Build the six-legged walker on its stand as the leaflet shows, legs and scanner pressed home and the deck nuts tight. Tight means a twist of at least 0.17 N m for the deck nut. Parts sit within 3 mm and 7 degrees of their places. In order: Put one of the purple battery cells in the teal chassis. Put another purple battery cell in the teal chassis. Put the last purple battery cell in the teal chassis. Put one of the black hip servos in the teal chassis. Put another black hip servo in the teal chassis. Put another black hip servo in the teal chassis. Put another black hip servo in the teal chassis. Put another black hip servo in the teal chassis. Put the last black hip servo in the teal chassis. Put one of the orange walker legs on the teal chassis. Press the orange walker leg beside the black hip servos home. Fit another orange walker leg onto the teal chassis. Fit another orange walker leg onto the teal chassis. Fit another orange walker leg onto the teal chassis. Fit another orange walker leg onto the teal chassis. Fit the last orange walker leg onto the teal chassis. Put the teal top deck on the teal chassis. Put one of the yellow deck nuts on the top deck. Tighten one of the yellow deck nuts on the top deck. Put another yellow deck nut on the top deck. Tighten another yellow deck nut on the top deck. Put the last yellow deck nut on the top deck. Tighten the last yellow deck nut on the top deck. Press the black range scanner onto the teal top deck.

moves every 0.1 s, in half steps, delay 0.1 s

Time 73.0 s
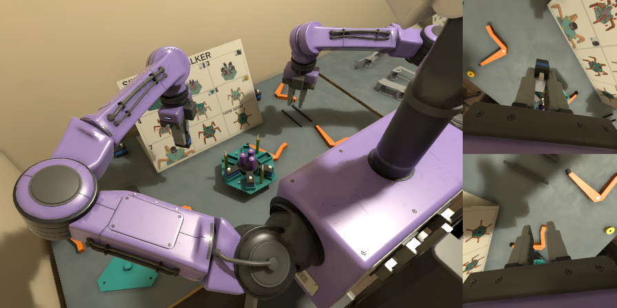C550 R547647425500600500593500462024e630599424 L467635378499600499527501596019e440578299

R500500500 L636544535499528497500e529504591
L609584528501520498500e522524582
L571612516e510544563
L538614507
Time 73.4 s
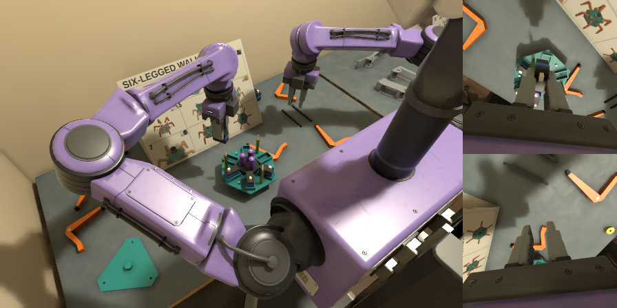C550 R547647426500600500592500462024e630599424 L491640384499600499543501590019e445577315

L514594503
L504568499
L502538501
hold
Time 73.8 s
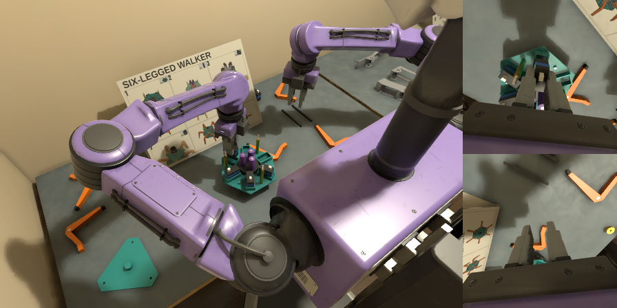C550 R547647426500600500592500462024e630599424 L495657385500600499545501589019e445584321

L500504500
hold
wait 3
R501498498
L498498499
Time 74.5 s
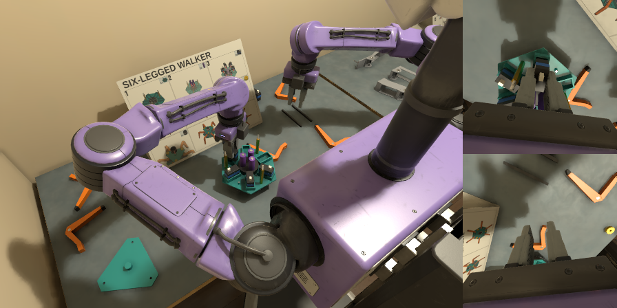C550 R547647426500600500592500462024e630599424 L495659385500600500545500589019e445585321

hold
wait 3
L500502500
hold
L500506500501502498500
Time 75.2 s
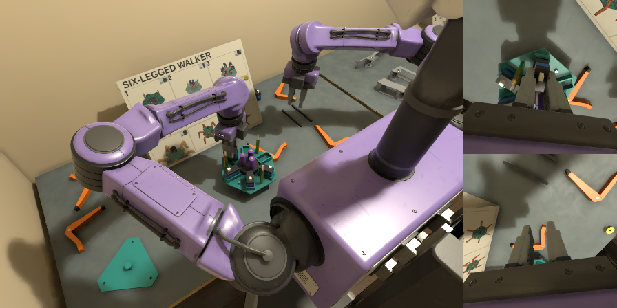C550 R547647425500600500592500462024e630599424 L495659385500600500545500589019e445585321

L500510500
L501514498
L501514498500500500500
L500514500
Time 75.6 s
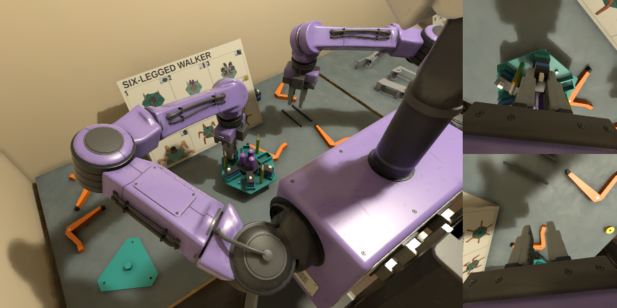C550 R547647425500600500592500462024e630599424 L495661385500600500546500589019e445586321

L500514500
L500514500
L500514500
L500514500e497516503
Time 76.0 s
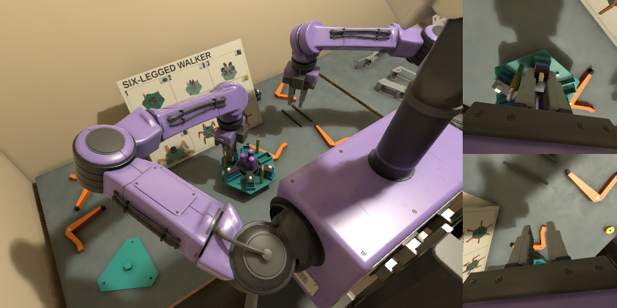C550 R547647425500600500592500462024e630599424 L495663385500600500546500589019e445587321

L500514500e499512504
L500518500e496516501
L500520500
L500500500
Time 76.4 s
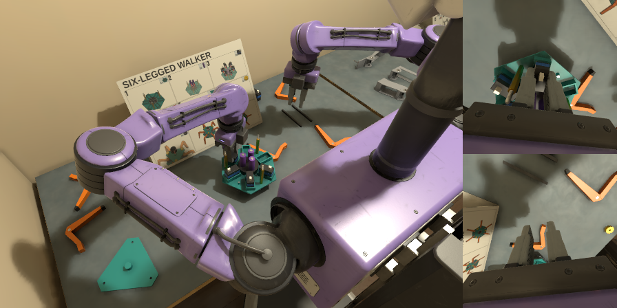C550 R547647425500600500592500462024e630599424 L495664385500600500546500589019e445588322

hold
hold
hold
hold
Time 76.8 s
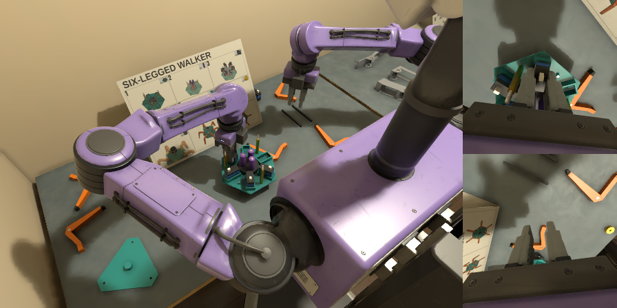C550 R547647425500600500592500462024e630599424 L495664385500600500546500589019e445588322

hold
R509508535500528500522 L498502499500500500510
R521516573500556500500 L498494499500500500505
R532524609500586500500 L500464500
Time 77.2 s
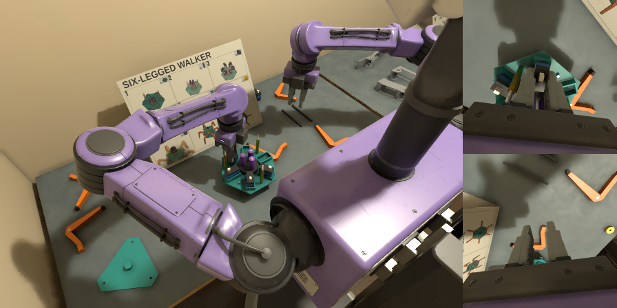C550 R547647426500600500591500459024e631599424 L495664385500600500546500589029e445588322

R534526625500598500500e517506495 L500424500
R526530630500606500500e495508502 L498378499
R513532632503606499500e473508510 L490354499500498500500
R479538626503608499500e441504517 L465346498499488502500
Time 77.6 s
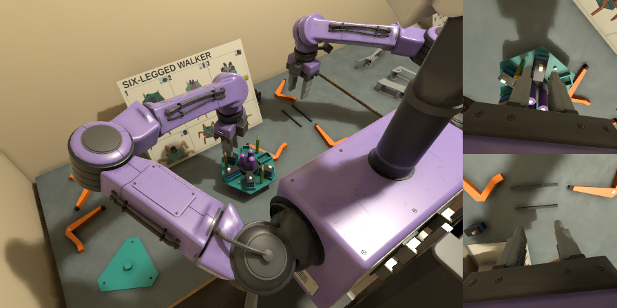C550 R552651446500600499556499417046e633599424 L495653385500600500546500589029e445583319

R445538614503608499500e407502522 L433356498499476502500
R409538591502608501500e380500521 L391390497502464501500
R385534568502606501500e359500514 L358428494502456501500
R371530548504606501500e351502502 L335466493502450501500
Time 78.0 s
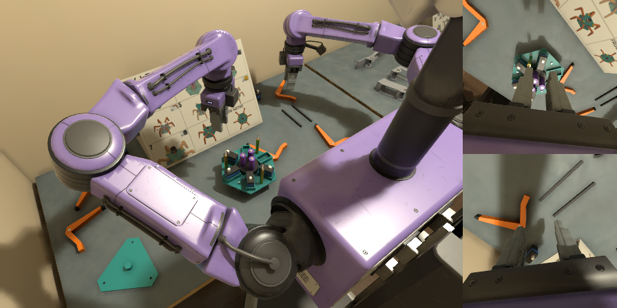C550 R546658467501600498494498400046e619600427 L486628385499600501535499594024e446572311

R370526537504600499500e348508487 L329486493504450501500
R391522527504584501500e367516481 L326496494504450501500
R417516519504564501500 L327500496504450501500
R450510510501538503500 L328502507504450501500
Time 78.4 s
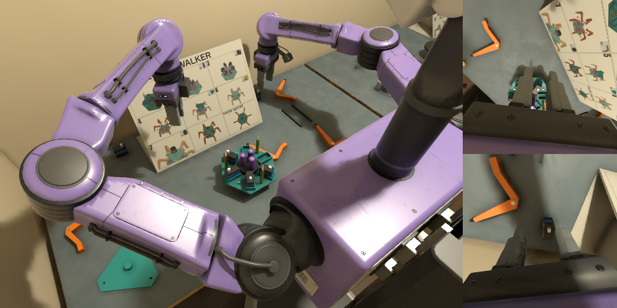C550 R525663475501600499439500421046e593601426 L457624384499600503507497600024e442574300

R475504504502518501500 L329502520505450504500e496520518
L334504543505450504500e504520554
L344508564506450502500e515522590
L362530579506450502500e526532613
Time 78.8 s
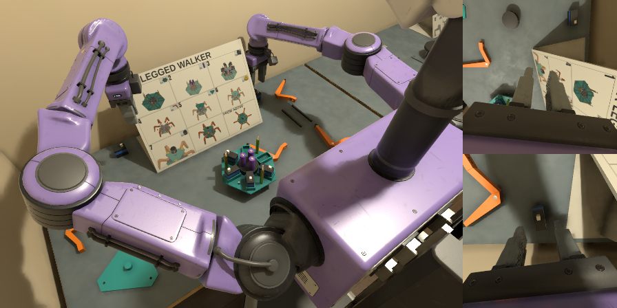C550 R519664476500600500426500432046e584603424 L427624387498600505477495597024e441578302

L382560581506452502522
L415604566506466502500
L444636544503480503500
L471652522
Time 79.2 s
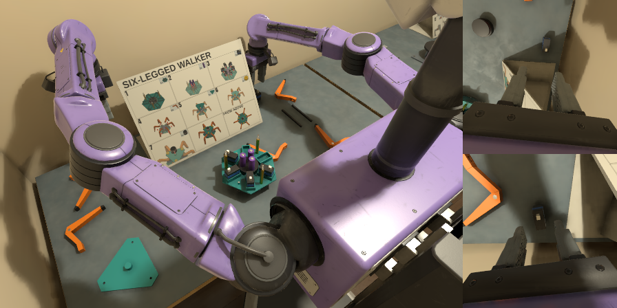C550 R519664476500600500426500432046e584603424 L406633400497600507451493587046e446585322

L488648509
L497622503
L499594502
L501554503
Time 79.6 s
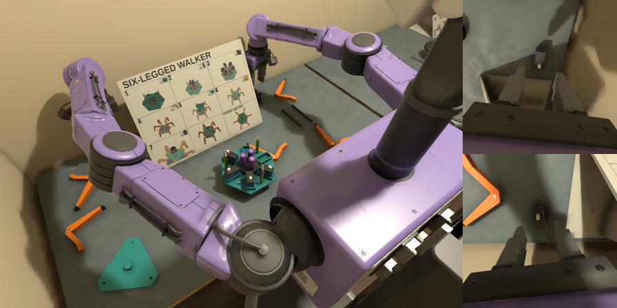C550 R519664476500600500426500432046e584603424 L402657403496600506448492585046e446596326

L502526501502500501500
hold
hold
hold
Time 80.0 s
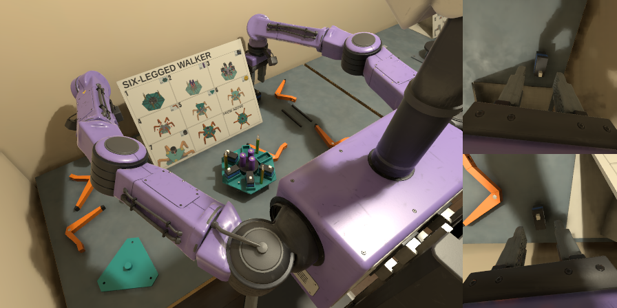C550 R519664476500600500426500432046e584603424 L403665403496600507448492585046e446598326

R502532501
R503560499
R503578499
R501566498
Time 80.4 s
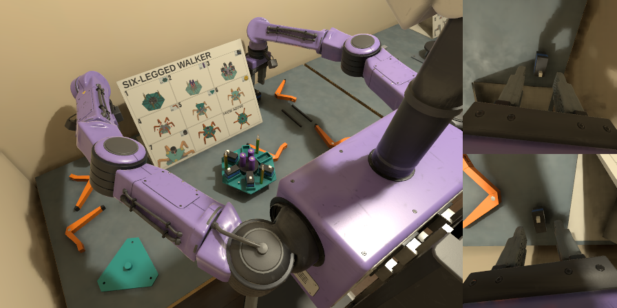C550 R519669476500600500427500432046e584605424 L403664403496600508448491585046e445598326

R500542500
hold
R502504501
R502500501499500502463
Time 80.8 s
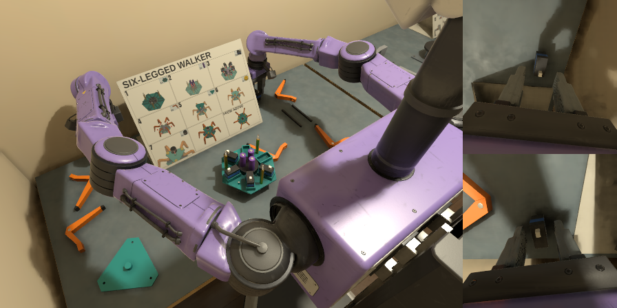C550 R519678476500600500426500432046e583608423 L402665403496600508448491585046e445598326

L500500500
hold
hold
hold
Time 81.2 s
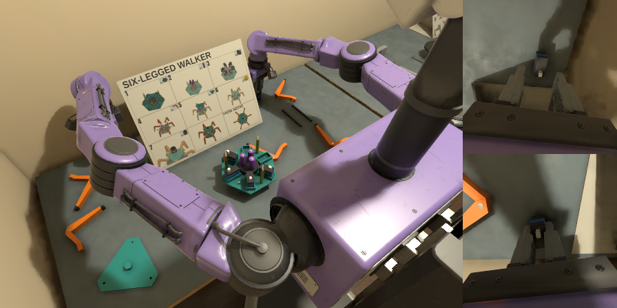C550 R519678476500600499426499432019e583608424 L402665403496600508448491585046e446598326

hold
R500464500
R500424500
R500376500e516448503
R506354494500496500500 Le497508497
R522344480500484500500
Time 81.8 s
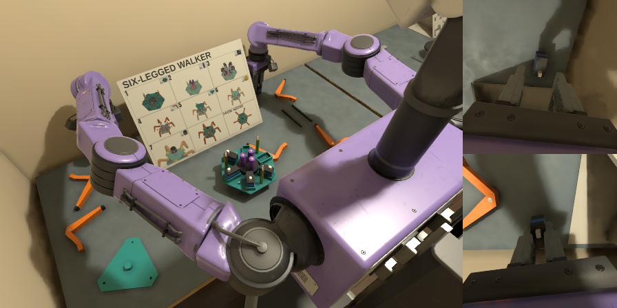C550 R519667476499600500427499432019e585603424 L402665403496600507448491585046e446598326

R543352462498468499500
R574382435498452499500
R599416412498442499500e645460509
R608452387499438497500e654482501
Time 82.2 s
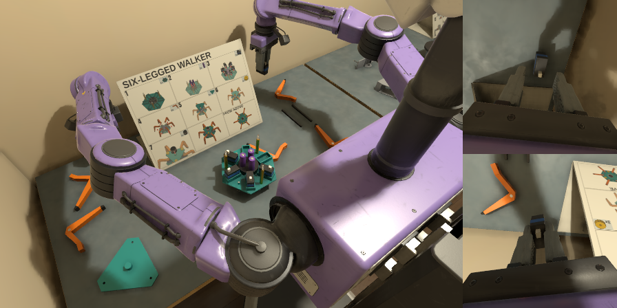C550 R525642471499600500438500422019e597591426 L402665403496600507448491585046e445600326

R599474370499436497500e639498492
R563484352497434497500e602500487
R525488339497434497500e555496490
R484486335497434497500e508488496
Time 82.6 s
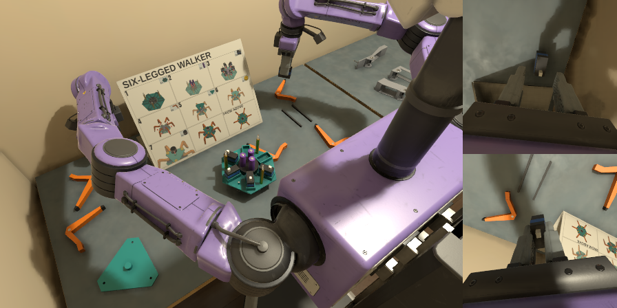C550 R541635450499600501471501404019e622589425 L403664403496600507448491585046e445600326

R455488338499434497500e470482502
R439488343498434499500e439478504
R431490342498434499500e420478504
R430498344498434499500e406486503
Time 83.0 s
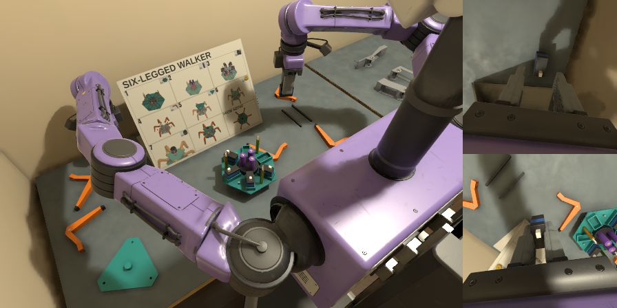C550 R536633422500600501510501401019e619587425 L402664403496600507448491585046e445599326

R431514346498436499500e396498501
R439554366497446501500e400522501
R450592389497460501500e410546502
R466618429499478502500e435564505
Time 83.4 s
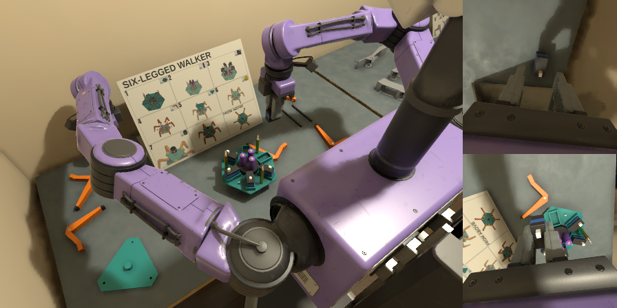C550 R524635396501600501546500411019e602585425 L402664403496600508448491585046e445599326

R482622460499490502500e463574508
R493602483
R498574493
R501542498
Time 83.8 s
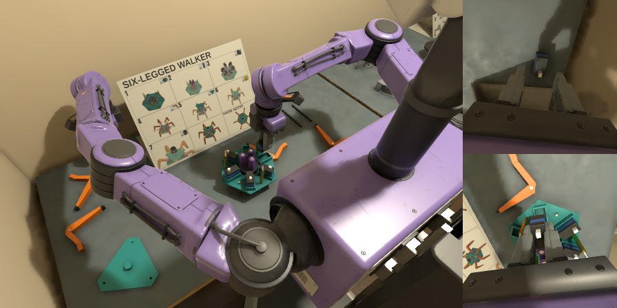C550 R520655387501600500554500416019e594596426 L402665403496600508448491585046e445600326

hold
hold
hold
hold
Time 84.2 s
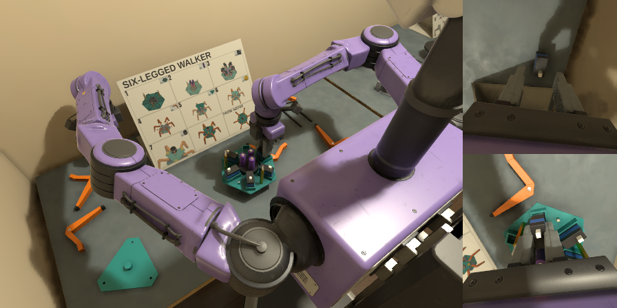C550 R520660387500600500554500416019e594599426 L402665403496600508448491585046e445600326

R501500498
hold
R501504498
R501508498
R501512498
R500514500
R502514501
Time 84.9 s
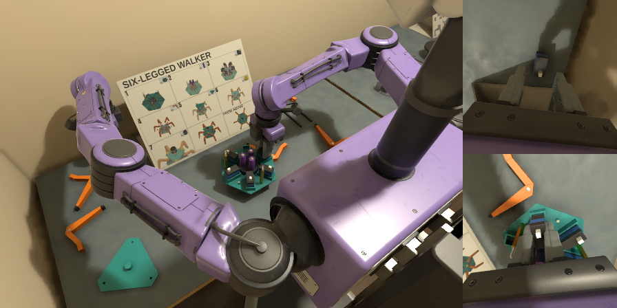C550 R520662386500600500554500416019e593600426 L402665403496600508448491585046e445600326

R500514500
R500514500
R500514500500498500500
R500514500e500514500
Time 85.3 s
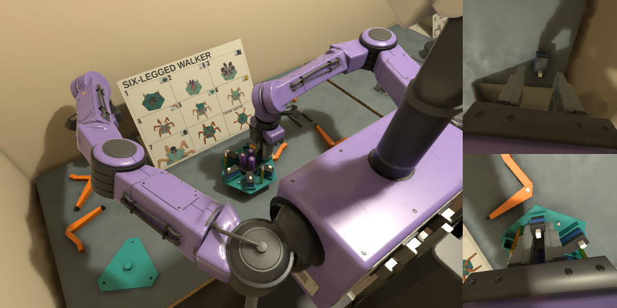C550 R520664386500600500554500416019e593601426 L402665403496600508448491585046e445600326

R500514500e501518503
R500514500
R500518500
R500522500
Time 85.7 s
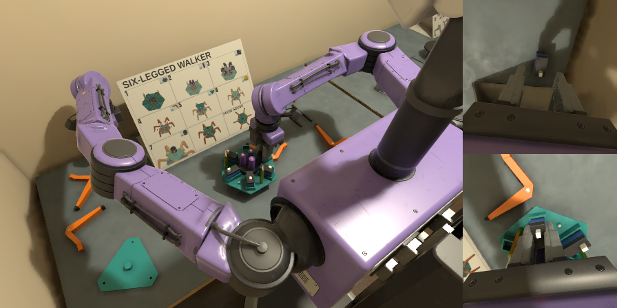C550 R520665386500600500555500417019e593603426 L403664403496600508448491585046e445599326

R500500500 L497500501
hold
hold
hold
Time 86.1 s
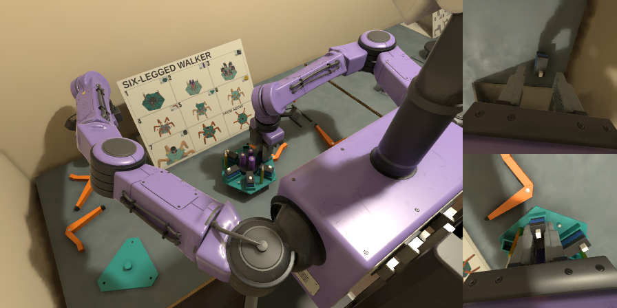C550 R520665386500600500555500417019e593602426 L402664403496600508448491585046e445599326

hold
hold
R500500500500500500510 L499530504
R500494500500500500505 L496558505
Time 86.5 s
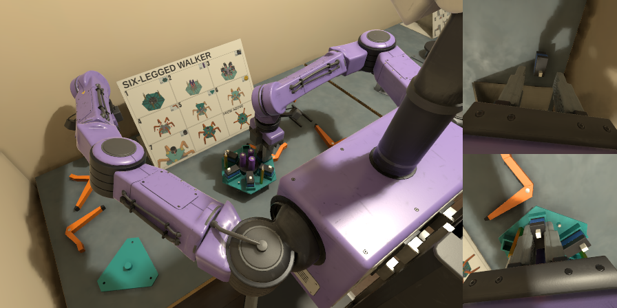C550 R520665386500600500555500417019e593602426 L402664403496600508448491585046e445599326

R500466500 L496574505
R497430501e504462499 L496564505500500500463
R498400499e504440495 L499540504
R501394498e505440493
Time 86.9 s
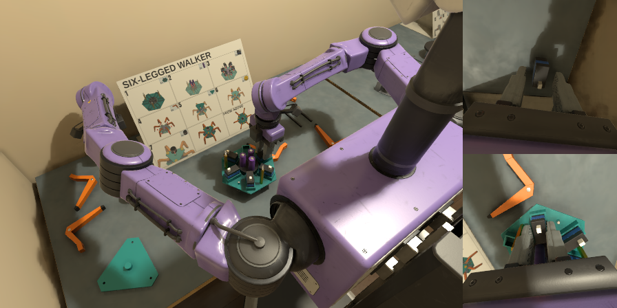C550 R520660387500600500555500417024e593599426 L402675404496600507448492585028e447604329

R501424498
R497462501 L500514500
hold
hold
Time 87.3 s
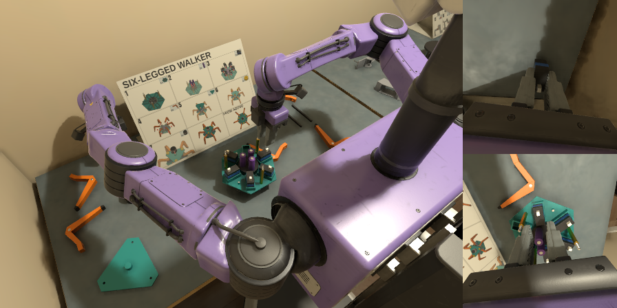C550 R520646386500600500555500417024e594591425 L402675404496600508448491585019e448605330

hold
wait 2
R497502503
R494502504
hold
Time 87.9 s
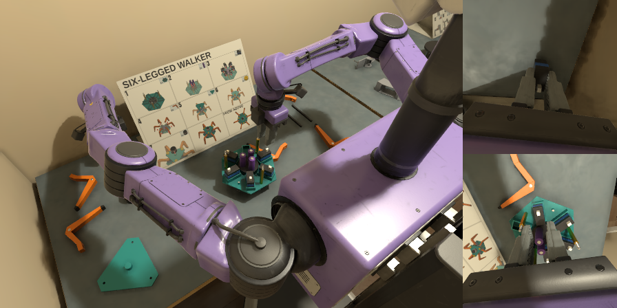C550 R520646386500600500555500417024e594591425 L402675404496600508448491585019e448606330

hold
hold
R516494527 L500468500
R534486554 L500420500
R557474586e593500512 L499366502
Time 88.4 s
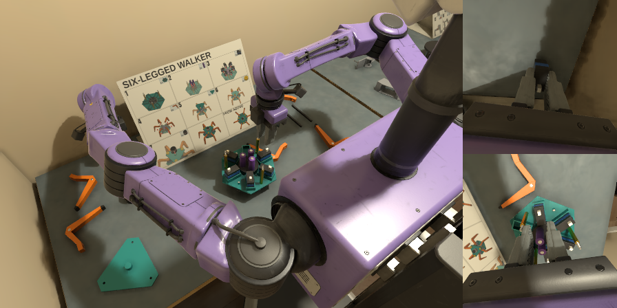C550 R520646387500600500555500417024e595591425 L402675404496600507448492585019e447605330

R575468601e606506508 L505338498
R585464613e614512502 L509328493500496500500
R583464618 L515330482499490497500
R577468612 L534346457499478497500e484420437
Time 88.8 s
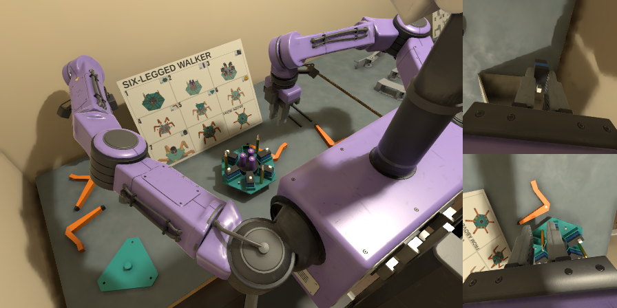C550 R531641404499600500555500416024e612592427 L402650404495600508448491585019e447593327

R569470599 L559370430498468495500
R556476577 L587410399498460495500
R540480554 L607446383498456495500
R523490531 L629476387496456492500e482462360
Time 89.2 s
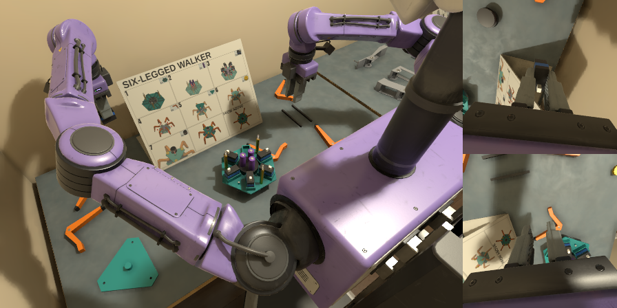C550 R544636421499600500555500417024e627593425 L410627394495600507435491575019e443579312

L645488407496456492500e494474390
L660494442494458492500
L667492476496458494500
L673492508496456494500
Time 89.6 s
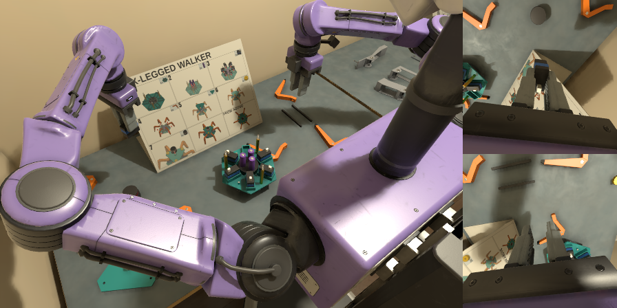C550 R547634425500600500555500417024e630593424 L434623377497600506417494556019e441573291

L672492531496456494500e541440553
L671494544496456494500e549440570
L668494547498456495500e559442580
R500500500 L669496549499456497500e572444585
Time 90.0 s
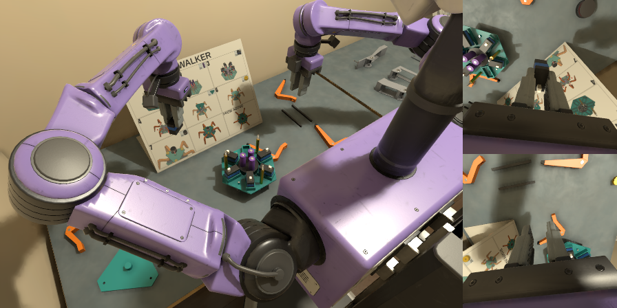C550 R547634425500600500555500417024e630592424 L463622381498600503405497532019e447563297

L667504549499456497500e581450588
L660530546499458497500e583464591
L644564542498460495500e574482590
L608608532499472496500e550508586
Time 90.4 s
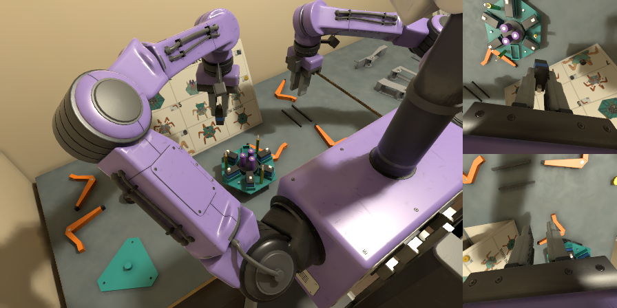C550 R547634425500600500555500417024e630592424 L492623389498600501400498507019e461554312

L567640520e528530578
L533650508e507544564
L515642501e500548555
L504610499e498540542
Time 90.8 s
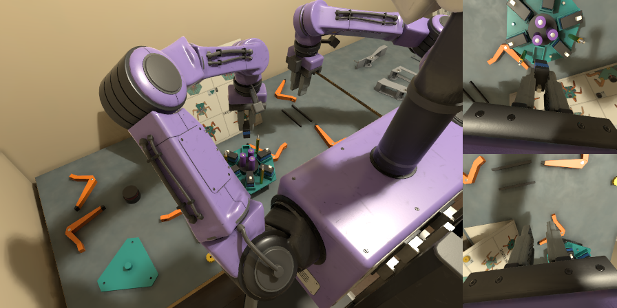C550 R547635425500600500555500417024e630592424 L506644393500600500400500494019e468557326

L501578498e498530529
L501542498
hold
L500504500
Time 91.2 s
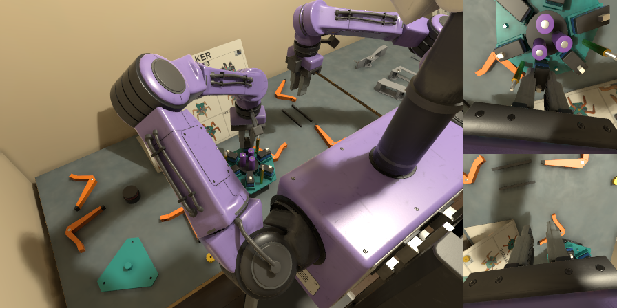C550 R547635425500600500555500417024e630592424 L507660393500600500400500495019e468562332

hold
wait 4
R503498499
hold
hold
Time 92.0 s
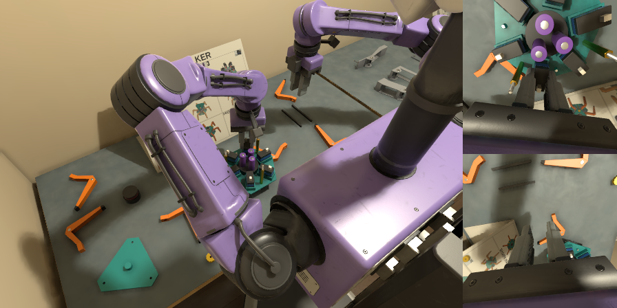C550 R547634425500600500555500417024e630592424 L507660393500600500400500495019e468563332

hold
hold
L503502499487500500500
L503504497477500498500
L504504495
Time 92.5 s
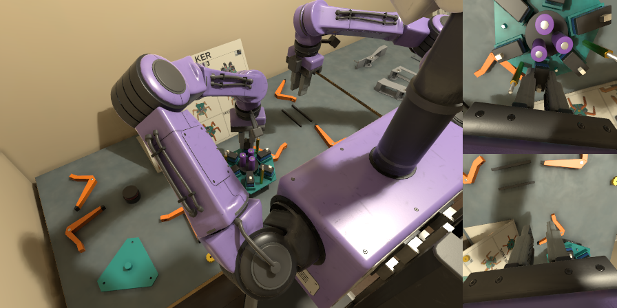C550 R547634425500600500555500417024e630592424 L507660393500600499400500494019e468563333

L504502495488500498500
hold
hold
hold
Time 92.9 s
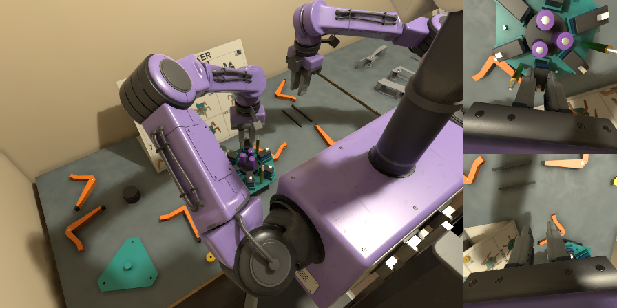C550 R547634426500600500555500417024e630592424 L507660394500600491400500494019e469565335

L503500492500500500500
L504502495508500501500
L504504495518500502500
L503508497518500502500
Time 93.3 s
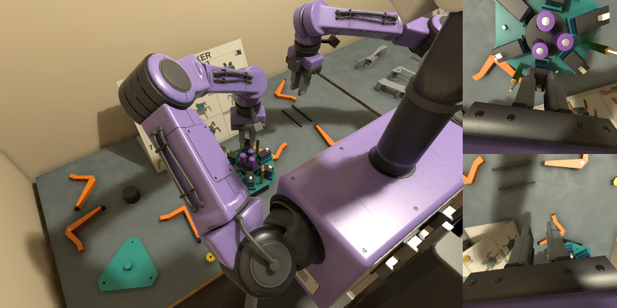C550 R547634425500600500555500417024e630592424 L507661393500600494400499494019e469564335

L503510499
L503512499
L502514501
L503514499
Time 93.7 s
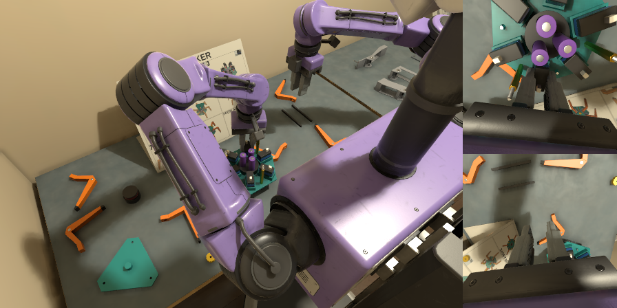C550 R547634425500600500555500417024e630592424 L507662393499600500400499494019e469562333

L503514499e494514506
L503518499e494514506
L501522498
L500500500
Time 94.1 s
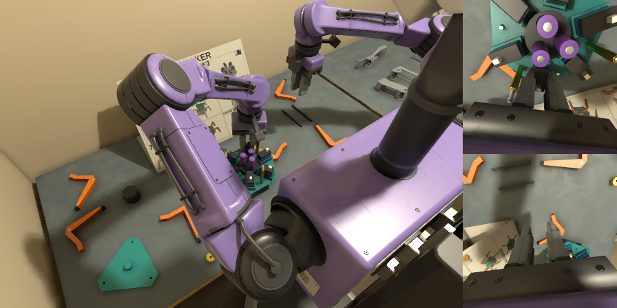C550 R547634425500600500555500417024e630592424 L507663393498600500400498494019e469563334

hold
L500500500500500500500
hold
hold
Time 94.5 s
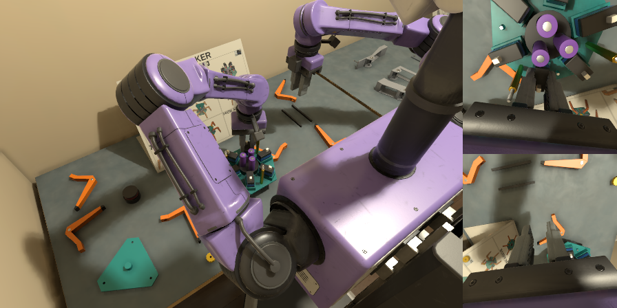C550 R547634425500600500555500417024e630592424 L507663393499600500400499494019e469563334

hold
R478524490497524501500 L500500500499500497510
R453552477495550502500 L500494500499500497505
R429580462490576503500 L500464500500500500500
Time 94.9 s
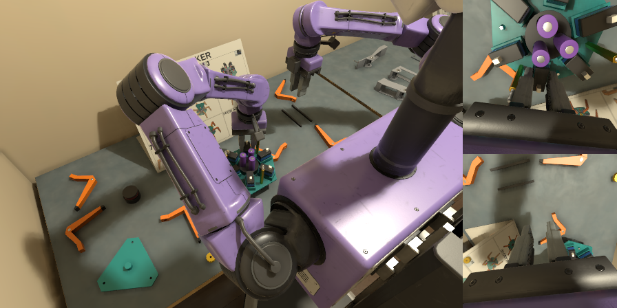C550 R545636424500600499549500413024e630592424 L507663393499600500400499494028e469563334

R417594454488588504500e435522517 L497426497500502500500
R412602450488596504500e424526516 L471394481499510502500
R410604449486600504500e423532513 L437386461500522500500
R409602451485598501500e423532509 L397408438500536500500
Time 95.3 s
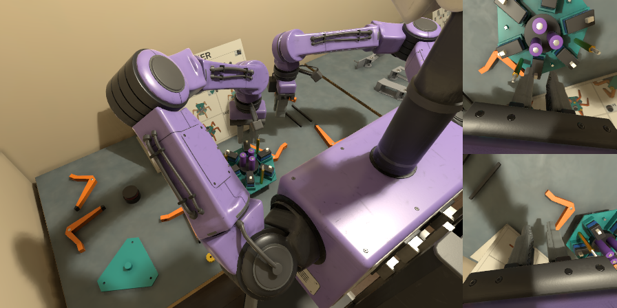C550 R531652417497600494499493400024e618595427 L505650392498600500400498498024e468559329

R415594453485590501500e427532504 L368440424498546499500
R429578462487574500500e436530501 L352472414496550499500
R448558473491554501500 L348490413496552499500
R471532486496532501500 L349496411498554499500e424562367
